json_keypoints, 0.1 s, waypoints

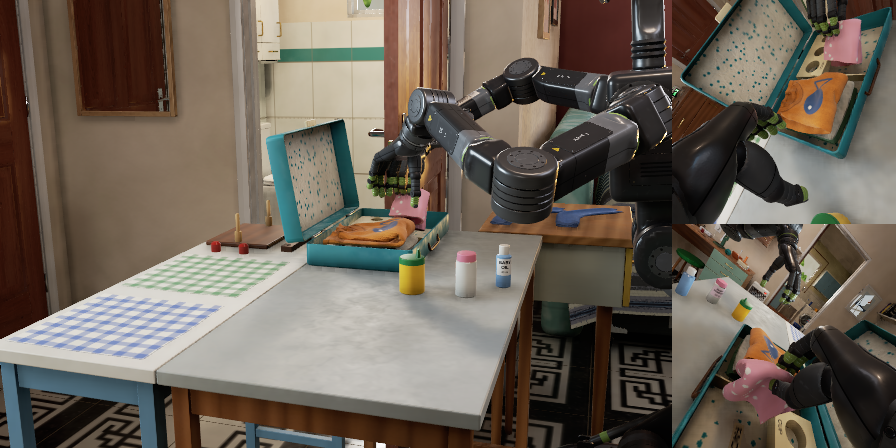R 547 -115 131, 1 50 -86, 2 86 50, 6, tips 19 36 124, 21 58 126, 5 57 125, -13 51 122, -28 53 109. L 487 192 178, 6 -5 -100, -77 63 -8, 82, tips 15 2 124, 21 -95 125, 4 -95 125, -13 -96 122, -28 -97 106. Base. Camera 93 1668 460, 33 -92 -22, -94 -34 -2
{"right": {"points": [545.4, -175.1, 234.5, 546.5, -126.1, 124.2, 547.1, -103.5, 137.4], "thumb": [18.7, 36.3, 124.3], "index": [21.2, 58.3, 125.7], "middle": [4.5, 56.6, 124.8], "ring": [-12.9, 51.4, 121.9], "little": [-28.1, 53.4, 109.4]}, "left": {"points": [479.3, 197.6, 297.7, 447.5, 223.8, 173.9, 526.3, 159.3, 182.2], "thumb": [14.5, 1.9, 124.2], "index": [21.5, -95.5, 125.4], "middle": [3.6, -95.2, 125.4], "ring": [-12.7, -96.0, 122.0], "little": [-27.8, -97.2, 106.1]}, "base": [0.0, 0.0, 0.000]}

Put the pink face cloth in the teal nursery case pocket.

{"right": {"points": [546.0, -171.3, 222.3, 549.6, -119.8, 113.5, 550.9, -102.5, 123.5], "thumb": [16.0, 48.1, 120.3], "index": [20.2, 50.8, 123.7], "middle": [4.6, 54.1, 123.5], "ring": [-12.8, 51.6, 121.6], "little": [-27.9, 54.3, 109.4]}, "left": {"points": [480.0, 197.7, 298.4, 446.9, 223.3, 174.9, 526.1, 159.6, 182.6], "thumb": [14.6, 1.4, 124.2], "index": [21.4, -94.1, 125.4], "middle": [3.6, -95.4, 125.4], "ring": [-12.6, -95.9, 121.9], "little": [-27.5, -96.4, 106.9]}, "base": [0.5, 0.4, 0.000]}
